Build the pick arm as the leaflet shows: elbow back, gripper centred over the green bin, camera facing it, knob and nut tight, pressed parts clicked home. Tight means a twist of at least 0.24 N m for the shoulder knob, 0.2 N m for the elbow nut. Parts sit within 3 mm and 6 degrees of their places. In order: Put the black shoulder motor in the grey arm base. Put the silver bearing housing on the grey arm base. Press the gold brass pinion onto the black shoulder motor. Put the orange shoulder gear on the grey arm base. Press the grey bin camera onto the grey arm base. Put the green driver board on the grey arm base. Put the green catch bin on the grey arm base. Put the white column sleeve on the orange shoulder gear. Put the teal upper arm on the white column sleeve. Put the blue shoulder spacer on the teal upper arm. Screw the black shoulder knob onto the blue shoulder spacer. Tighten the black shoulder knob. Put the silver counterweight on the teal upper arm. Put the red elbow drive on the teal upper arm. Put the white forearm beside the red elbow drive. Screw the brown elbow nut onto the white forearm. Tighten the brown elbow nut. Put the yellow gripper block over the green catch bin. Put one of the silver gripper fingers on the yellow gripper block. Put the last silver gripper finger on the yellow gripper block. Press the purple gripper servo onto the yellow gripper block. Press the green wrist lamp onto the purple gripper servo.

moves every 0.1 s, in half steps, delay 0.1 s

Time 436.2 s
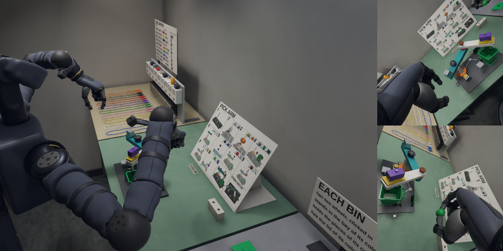C528 R482640459501600500511500599004t517534605i518561607m507545563r490543556l478542551e472624364 L407624522500600500402500482017t516476624i515430626m506457574r490460566l478461559e326594572

R433490537500462500500e520476530
R433490537500462502500
R434492534500462502500
R434496534500462500500
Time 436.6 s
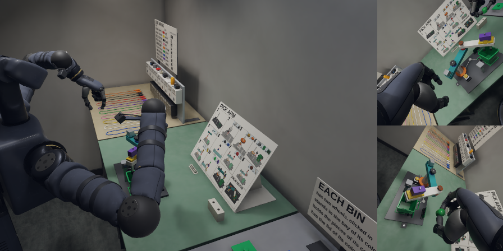C528 R467638467501600500482500598004t517534605i518561607m507545563r490543556l478542551e477619372 L407624522500600500402500482017t516476624i515430626m506457574r490460566l478461559e326594572

R437498536500464500500
R442504534500466502500
R460528524500476502500
R481546509
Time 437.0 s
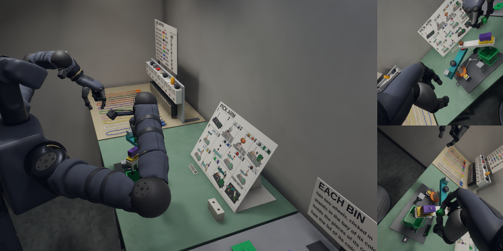C528 R454640475501600500456501590004t517534605i518561607m507545563r490543556l478542551e481616381 L407624522500600500402500482017t516476624i515430626m506457574r490460566l478461559e326594572

R496534499502496501500
R500512498
R500502500500500500500
hold
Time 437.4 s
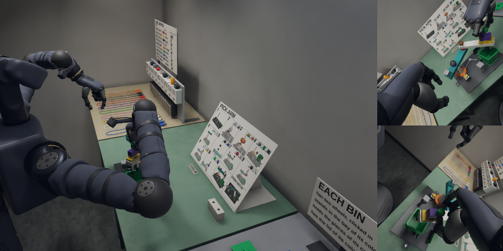C528 R453644475501600501454499589004t517534605i518561607m507545563r490543556l478542551e481618380 L407624522500600500402500482017t516476624i515430626m506457574r490460566l478461559e326594572

hold
R499498502502500501500
R497500505
R496502507503500503500
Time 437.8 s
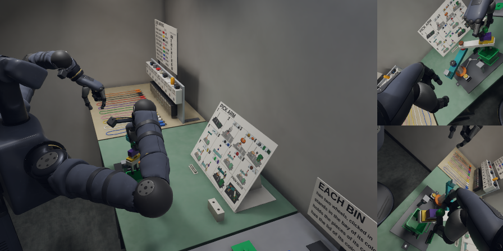C528 R453644475500600502454499589004t517534605i518561607m507545563r490543556l478542551e481618380 L407624522500600500402500482017t516476624i515430626m506457574r490460566l478461559e326594572

R496504507
hold
hold
Rt501509497
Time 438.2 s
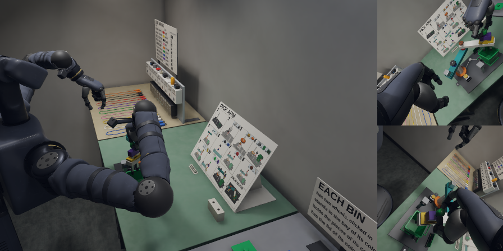C528 R452645476499600502454497589004t517534605i518561607m507545563r490543556l478542551e482618380 L407624522500600500402500482017t516476624i515430626m506457574r490460566l478461559e326594572

hold
hold
R500502500502500501500
R502506500504500501500
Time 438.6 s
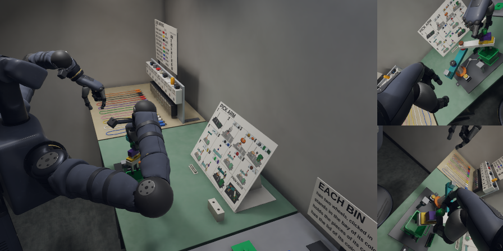C528 R452645476498600504454496589004t517534606i518560607m507545563r490543556l478542551e481619380 L407624522500600500402500482017t516476624i515430626m506457574r490460566l478461559e326594572

R501510498t501508497i502490495
R500510498
R498510500i502491495
R500510500
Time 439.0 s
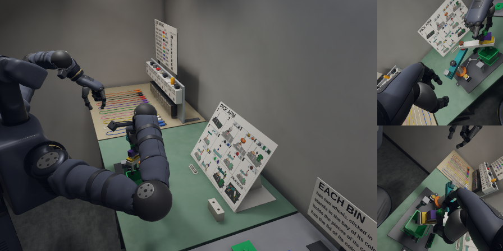C528 R452647476498600504454495589004t517534606i518560607m507545563r490543556l478542551e481620379 L407624522500600500402500482017t516476624i515430626m506457574r490460566l478461559e326594572

R500510500
R500512498
R500516498
R500500500500500500500
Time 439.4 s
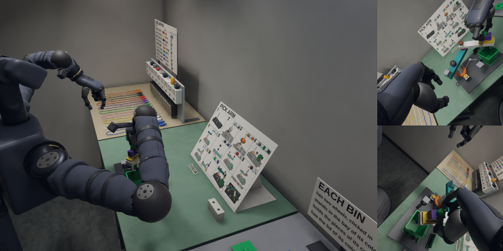C528 R452648476498600505454495589004t517534604i519561606m507545563r490543556l478542551e481620378 L407624522500600500402500482017t516476624i515430626m506457574r490460566l478461559e326594572

Rt501509498i502489495
hold
Rt501510497
Ri501489494
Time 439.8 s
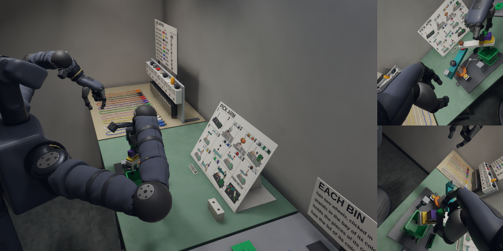C528 R452648476498600505454495589004t517534605i520560607m507545563r490543556l478542551e481620378 L407624522500600500402500482017t516476624i515430626m506457574r490460566l478461559e326594572

hold
Rt502509497
Rt501504499i501495498
Rt500499500i501500500
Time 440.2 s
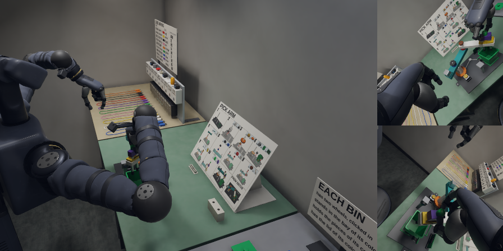C528 R452648476498600505454495589004t517534606i519561607m507545563r490543556l478542551e481620378 L407624522500600500402500482017t516476624i515430626m506457574r490460566l478461559e326594572

Rt500498500i501502500
Rt500497500i501503500
Rt500496502i500504500
Rt500493502i499506500m500499503r500499502l500499502
